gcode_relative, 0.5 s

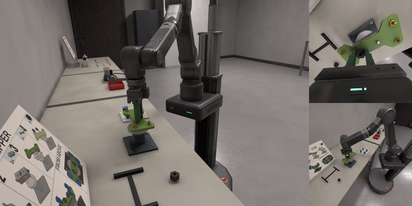R 628 122 1003, -1 0 -100, -83 -56 1, 27. Base. Camera 1111 657 1323, -69 -64 -35, -67 74 -5

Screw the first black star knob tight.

G91 G1 X0.9 Y-0.4 Z-1.1 A0.0 B-0.6 C-60.1 S13.7
